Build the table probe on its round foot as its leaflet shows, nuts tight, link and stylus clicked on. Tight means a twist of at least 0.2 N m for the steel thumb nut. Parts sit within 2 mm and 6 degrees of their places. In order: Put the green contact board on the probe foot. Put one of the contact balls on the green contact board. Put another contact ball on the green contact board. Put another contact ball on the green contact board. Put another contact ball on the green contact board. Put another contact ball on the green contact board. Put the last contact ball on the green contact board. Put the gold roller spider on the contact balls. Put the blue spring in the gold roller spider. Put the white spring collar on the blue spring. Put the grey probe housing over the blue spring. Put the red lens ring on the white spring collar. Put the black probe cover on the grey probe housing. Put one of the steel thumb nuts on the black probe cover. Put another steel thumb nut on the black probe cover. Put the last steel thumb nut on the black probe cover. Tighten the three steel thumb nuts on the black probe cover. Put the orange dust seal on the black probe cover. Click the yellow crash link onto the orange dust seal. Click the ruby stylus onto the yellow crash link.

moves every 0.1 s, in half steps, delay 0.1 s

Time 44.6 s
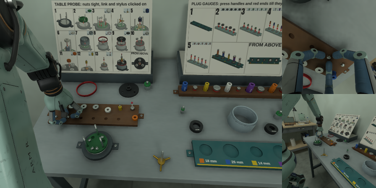C547 R426645354500600500400500498022t500481632i516509633m484509632e450520299

hold
R500506500
R501512501t500505500i496498500m504498500
R501510501
hold
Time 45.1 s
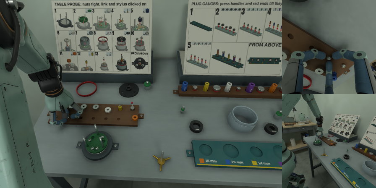C547 R427646354500600500400500498018t500483632i515508632m485509632e450520299

R500508500t500503501i497498501m503498501
Rt500503501i497498501m503498501
Rt500503501i497498501m503498501
Rt500503501i497498501m503498501
Rt500499500i500500501m500500501
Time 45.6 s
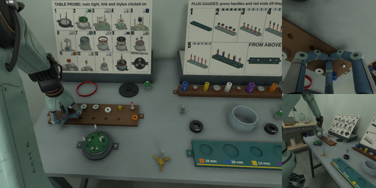C547 R427646354500600501400500498007t500489632i510506632m490506632e450520299

Rt500502498i496498497m504498497
hold
Rt500503499m504498498
R500504500t500503499i495498498m505497498
R500486500i494497497m506497497
R504464496500502500500t500504498m506496496
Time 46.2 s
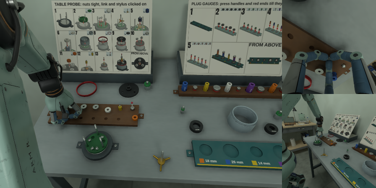C547 R427646354500600500400500498007t500489631i510505631m490506632e450520299

R524448482503508503500t500505497i493496495m507496495
R547442465507516504500i492496495m508496495
R567448451508524506500t500506496i492495494m509495494
R575458445508528506500i491495493m509495493
R578464445510528507500t500507496i490495493m510495493
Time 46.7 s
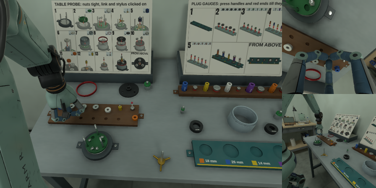C547 R436634348497600505401497509006t500489632i510505632m490506632e458509287

R578464445510528507500t500507495i489494492m510494492
R578464445508528509500t500508495m511494492
R577466447507528510500i488494491m512493491
R575476448506526509500
R568496452507524507500
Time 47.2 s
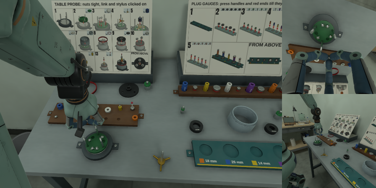C547 R457624333491598516407486535006t500489632i510505632m490506632e469498265

R540540472504516504500
R514578492
R503580503
R500560503
R501532499
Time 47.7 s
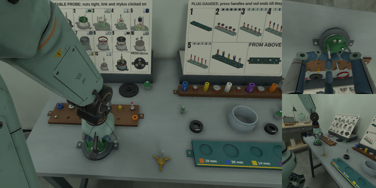C547 R466635327489597520413481545006t500489632i509506632m491505632e471499270

hold
hold
hold
R497504497
R497506494t500509494i489492491
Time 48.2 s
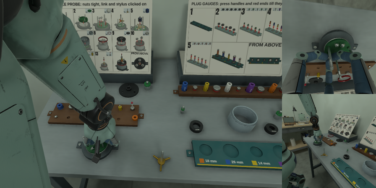C547 R466639327490597520413481545006t500489632i509506632m491505632e471501274

R499506496
R500506500500502500500
hold
R500502500t500507495i492494493m509495493
Rt500502499i497498498m503498498
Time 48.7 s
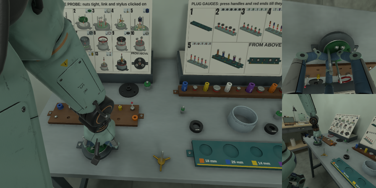C547 R466641326490597520413481546006t500489632i509506632m491505632e471502275

Rt500499500i501500500m499500500
Rt500497500i503502500m497502500
Rt500496500i504502500m496502500
hold
hold
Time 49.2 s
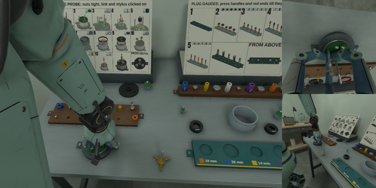C547 R466641326490597520413481546011t500486632i511507632m489507632e471502275

Rt500499500m499501500
hold
Ri501500500
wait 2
R499474501t500497500i503502500m497502500
R496446501
R496422501
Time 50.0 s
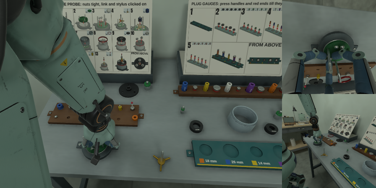C547 R466639326490597520413481546017t500484632i514508632m486508632e471501273

R491412506499498499500
R463440522496490496500
R432476539493482493500
R415510550492476491500
R411526555492474491500
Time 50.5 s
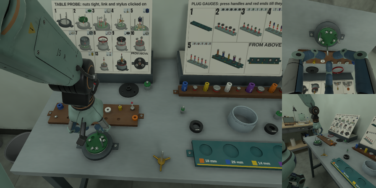C547 R458622330492598517410486540022t500481632i517510632m484510632e469497262

R409532553492476494500
R409532550492476494500
R406534550492474494500
R405534552492474494500
R408536552493474496500
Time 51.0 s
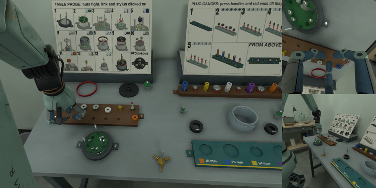C547 R433630345497600507402496518022t500481632i517510632m484510632e458506283

R415538548492476497500
R438542534493484499500
R462544521497490500500
R486540508500494500500
R499532501
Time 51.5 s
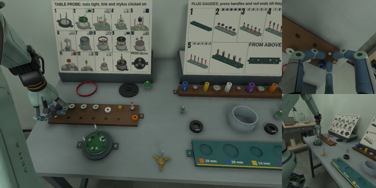C547 R414641355500600500400500501022t500481632i517510632m484510632e445521298

R500518500
hold
hold
hold
R501506499
R504514499t500506500i496498500m504497500
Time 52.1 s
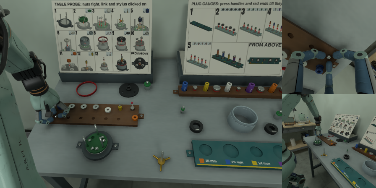C547 R414645355500600500400500499022t500481632i517510632m484510632e444523300

Rt500505500
R501510499
Rt500503501i497498501m503498501
Ri497498501m503498501
Rt500503501m503498501
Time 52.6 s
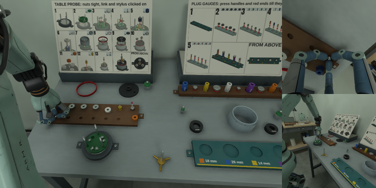C547 R414646355500600500400500499012t500487631i512507631m488507631e444523300

Rt500503501i497498501m503498501
Rt500499500i499499499m501499499
Rt500501499i497498498m503498498
hold
hold
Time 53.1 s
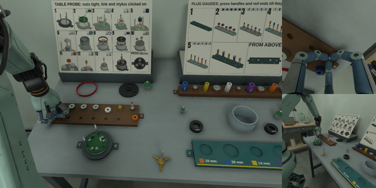C547 R414646355500600500400500499007t500489631i510506631m490505631e444523300

R501488499t500502499i496498498m504498498
R506466497499502501500
R527446485497510503500t500504498i494497497m506497497
R552444468492518503500i494497496m507497496
R570450459490522504500t500505497i493496495m507497495
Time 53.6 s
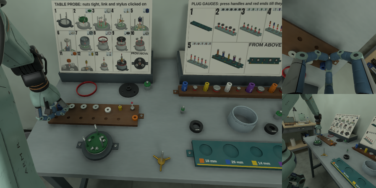C547 R418638353499600499400499504007t500489631i510506632m490505632e447519296

R578458454489526506500i492496494m508496494
R581464451487528504500t500506496i491495494
R581466451486526503500i491495493m509495493
R582464450486526503500t500507496i490495493m510495493
R581464451486528503500t500507495i490494492m511494492
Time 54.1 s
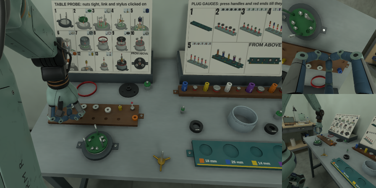C547 R439627340492599489404496529006t500489632i510506632m490505632e460508285

R578474454486528503500
R571494461487524501500
R544536479492514500500
R517574494
R503580500
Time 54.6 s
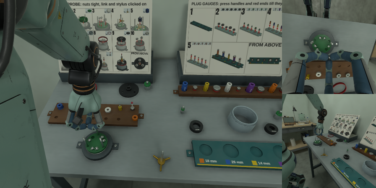C547 R456628330487597482412497547006t500490632i510506632m490505632e468504279

R500562500
R500532500
R500510500500500500500
hold
hold
R500508500
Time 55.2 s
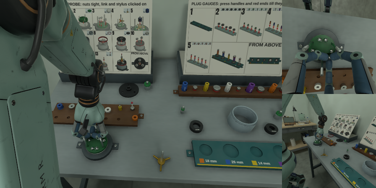C547 R456639330487597481412498547006t500490632i510506632m490505632e468509289

R500516497
R501514499
R500504500t500506496i491496494m508495493
Rt500502499i497498498m503498498
Rt500499500i501500500m499501500
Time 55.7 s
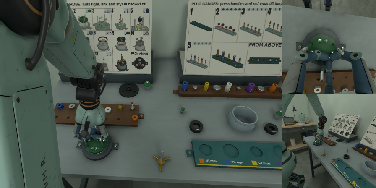C547 R456641330487597481412498547006t500490632i510506632m490505632e468510290

Rt500496500i503502500m497502500
Ri503502500
Rt500496500m497502500
hold
Rt500499501i501500501m499501501
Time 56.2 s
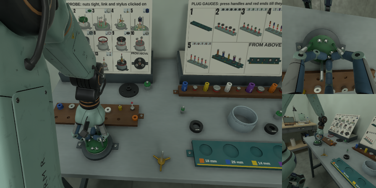C547 R456641330487597481412498547013t500486632i513507632m488507632e467510290

Rt500499501i501500501
hold
hold
R500474500i501501501
R501444499
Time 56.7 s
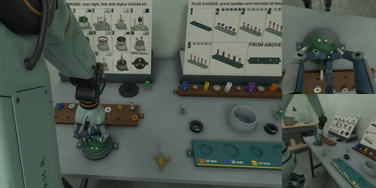C547 R456641330487597481412498547016t500484633i513507632m486508633e468510290

R501418499
R507406496500498500500t500494500i505503500m495503500
R535426487503490500500t500490500i508505500m491505500
R569460476507484499500
R592490468508478497500
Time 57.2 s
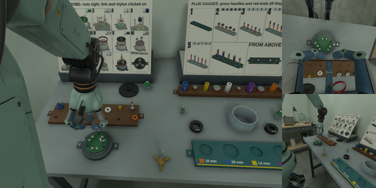C547 R459622328488598483410497544025t500479633i518510633m483510633e469502275

R602508464510476496500
R602514467511476494500
R603514468511476494500
R603514468511476494500
R602514469510476493500
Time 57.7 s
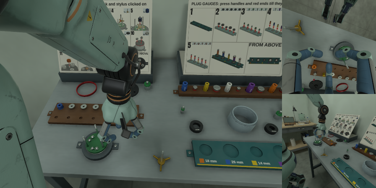C547 R486622320493599491403495524036t500474633i522513633m478513633e475498266

R601512468510474493500
R595512468510476493500
R575516474507482493500
R551518480503488494500
R527512490501492496500
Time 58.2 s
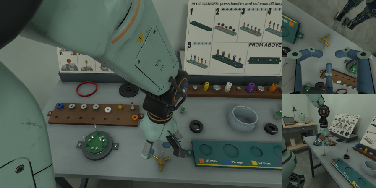C547 R511626312498600499400498503036t500474633i522513633m478513633e480498265

hold
R500502500
hold
R501502501
R500514500
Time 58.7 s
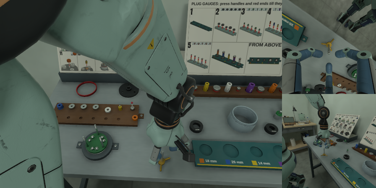C547 R515627311500600500400500499036t500474633i522513633m478513633e481499265

R501528499
R501534499
R500536497
R499532499
R500524500
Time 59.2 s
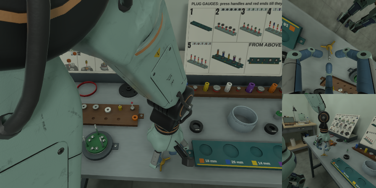C547 R515634310500600500400500499036t500474633i522513633m478513633e484501270

R500512500
R500504500
hold
hold
R500498500
Rt500506500i495497500m505497500
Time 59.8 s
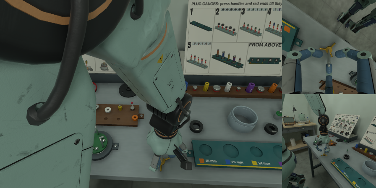C547 R515638310500600500400500499036t500474633i522513633m478513633e486502273

hold
R501500501t500506500
Rt500504500i495497500m505497500
Ri495497500m505497500
Rt500503500m505497500
